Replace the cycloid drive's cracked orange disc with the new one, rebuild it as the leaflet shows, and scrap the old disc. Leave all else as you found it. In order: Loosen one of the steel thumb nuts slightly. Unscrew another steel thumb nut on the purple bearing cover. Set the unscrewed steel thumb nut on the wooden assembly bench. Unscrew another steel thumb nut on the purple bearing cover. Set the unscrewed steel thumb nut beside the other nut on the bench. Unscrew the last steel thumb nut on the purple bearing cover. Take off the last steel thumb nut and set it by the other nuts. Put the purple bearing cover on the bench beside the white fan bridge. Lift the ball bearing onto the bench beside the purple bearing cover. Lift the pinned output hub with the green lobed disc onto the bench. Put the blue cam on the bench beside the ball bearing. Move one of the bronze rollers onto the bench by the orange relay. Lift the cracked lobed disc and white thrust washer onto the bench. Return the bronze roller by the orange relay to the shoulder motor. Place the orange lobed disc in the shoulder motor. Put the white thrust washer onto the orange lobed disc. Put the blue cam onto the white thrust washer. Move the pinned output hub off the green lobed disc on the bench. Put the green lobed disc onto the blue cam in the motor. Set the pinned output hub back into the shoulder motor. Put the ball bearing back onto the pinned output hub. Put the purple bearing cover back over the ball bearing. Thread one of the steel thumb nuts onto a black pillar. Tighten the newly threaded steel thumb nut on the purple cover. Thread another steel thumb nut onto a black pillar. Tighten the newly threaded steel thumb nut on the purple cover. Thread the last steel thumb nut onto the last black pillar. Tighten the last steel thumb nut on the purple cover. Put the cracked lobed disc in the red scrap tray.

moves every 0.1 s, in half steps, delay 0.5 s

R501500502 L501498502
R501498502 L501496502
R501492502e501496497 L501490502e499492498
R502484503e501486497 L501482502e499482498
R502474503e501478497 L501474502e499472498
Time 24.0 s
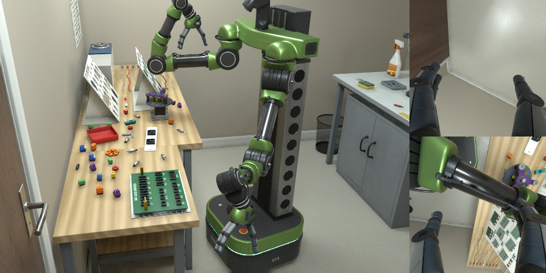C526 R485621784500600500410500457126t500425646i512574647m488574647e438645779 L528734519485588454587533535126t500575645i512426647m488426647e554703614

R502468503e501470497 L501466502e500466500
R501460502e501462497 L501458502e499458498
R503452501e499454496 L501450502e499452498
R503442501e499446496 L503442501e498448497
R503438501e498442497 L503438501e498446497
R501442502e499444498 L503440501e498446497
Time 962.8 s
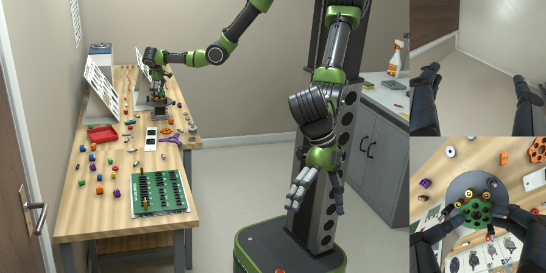C526 R440681756501600504471504405043t500470629i512530631m488530631e516614712 L564636443485588455588533535126t500575645i512426647m488426647e591606538

hold
R502498499
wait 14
R503504501 L503504501
R503510501e497508499 L503510501e499510498
R501512502e497512499 L504514502e499514498
R501508502
hold
L501498502
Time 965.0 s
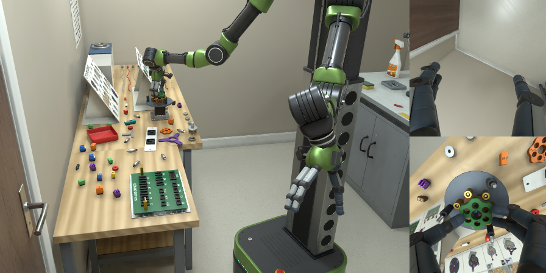C526 R440681756501600504471504405043t500470629i512530631m488530631e516614712 L564636443485588455588533535126t500575645i512426647m488426647e591606538

hold
hold
hold
R503500501 L503500501
R503502501 L503502501
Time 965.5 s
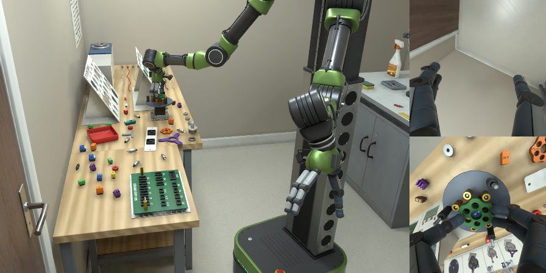C526 R440683756501600504471504405043t500470629i512530631m488530631e516616712 L564638443485588454588533535126t500575645i512426647m488426647e591608538

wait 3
Rt500506498m500495499
Rt500502499i500498499m500498499
Rt500499500i500501500m500501500
Rt500498500i500502500m500502500
Rt500498500i500503500m500503500
Rt500498500i500502500m500502500
hold
hold
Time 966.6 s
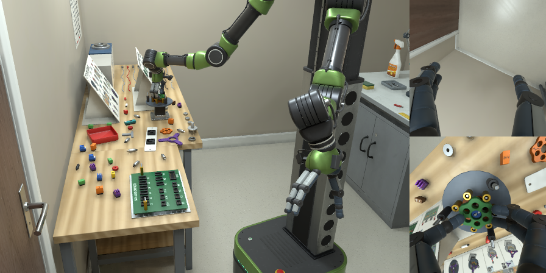C526 R440684756501600504471504405043t500470629i512530631m488530631e516615712 L564639443485588455588533535126t500575645i512426647m488426647e591608538

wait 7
R501496502 L501496502
R501484502e497488499 L501484502e498486497
R501468502e497470499 L501468502e498470497
R503454501e497456499 L503454501e499454498
R503452501e497448499 L503452501e499450498
R503462501e497458499 L503462501e499458498
L501478502
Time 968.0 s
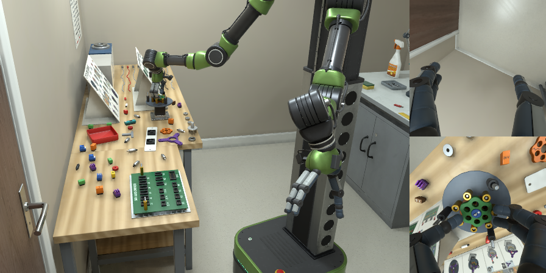C526 R440683756501600504471504405047t500468629i512532631m488532631e516615712 L564639443485588455588533535126t500575645i512426647m488426647e591608538

L501492502
hold
hold
hold
hold
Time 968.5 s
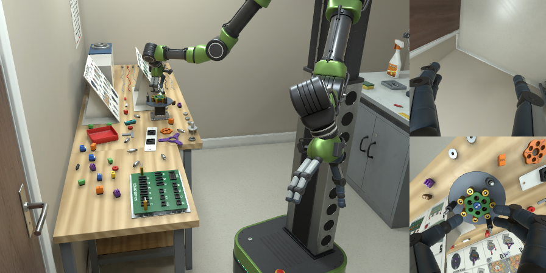C526 R440675756501600504471504405047t500468629i512532631m488532631e517608712 L564630443485588454588533535126t500575645i512426647m488426647e591600538

R503492501t500505500i500495500m500495500
R504486499i500490500m500490500
R506480498t500505500i500495500m500495500
R508476494t500505500i500495500m500495500
R515480487497494499500t500505500i500496500m500496500
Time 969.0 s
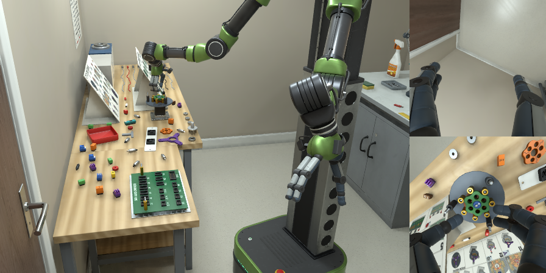C526 R440674756501600504471504405047t500468629i512532631m488532631e516607712 L564629443485588455588533535126t500575645i512426647m488426647e591599538

R523486477496486501500t500501499i500498499m500498499
R535494463494478499500t500505498i500495499m500495499
R546500454493472500500t500502500i500499500m500499500
R552502449492470498500t500506498i500496499m500496499
R557504448490468500500t500499501i500501500m500501500
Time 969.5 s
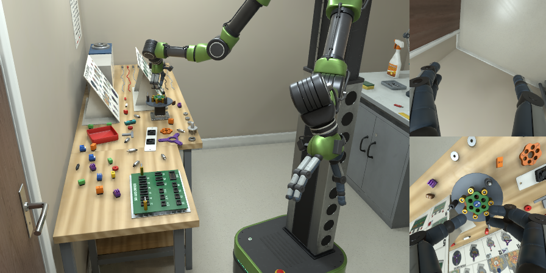C526 R441671755501600504471504404033t500474629i512524631m488524631e518608711 L564629443485588455588533535126t500575645i512426647m488426647e591599538

R557502448490468500500
R557504448490468500500i500502501m500502501
R555504450490468500500
R554506448490466500500
R554506448491466501500
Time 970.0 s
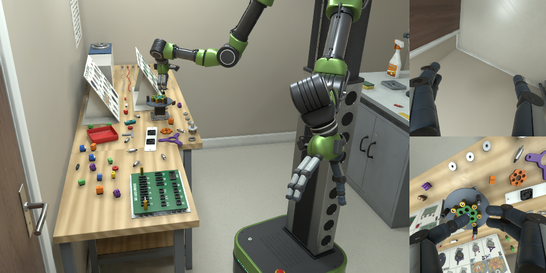C526 R449670746501600500489500401023t500480628i512520630m488520630e529615707 L564629443485588455588533535126t500575645i512426647m488426647e591599538

R554508448490468500500
R554514448490470500500
R553518446492470498500
R553526446494472499500
R551532447494472499500
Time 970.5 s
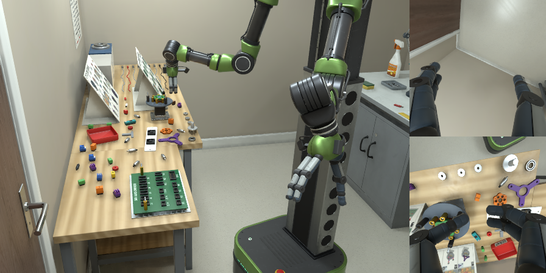C526 R461671733502600493515492401027t500477629i512522631m488521631e546621701 L564630443485588455588533535126t500575645i512426647m488426647e590599538

R551538450494474499500
R549540451494474499500
R546542454496474498500
R541542457496476498500
R532542466497482499500
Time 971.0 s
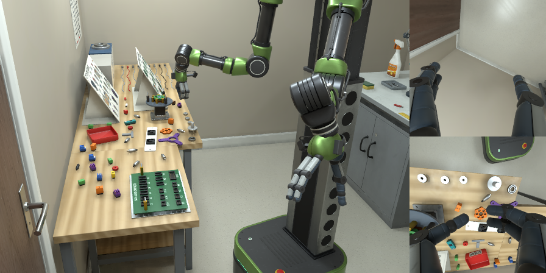C526 R473675721505599488537487408027t500477629i512522631m488522631e561623697 L564630443485588455588533535126t500575645i512426647m488426647e590599538

R522542475496488501500
R513542486
R507540495498498501500
R503536501
R501530502
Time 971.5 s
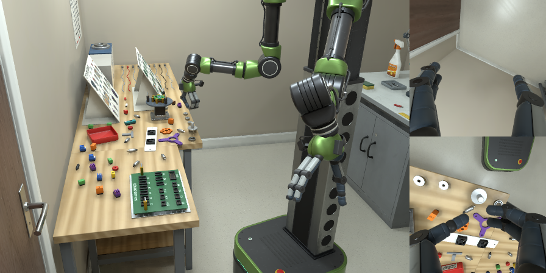C526 R483684710509599486554484418027t500477629i512522631m488522631e573623696 L564630443485588455588533535126t500575645i512426647m488426647e590599538

R498522501
R498514501
R499508503
hold
hold
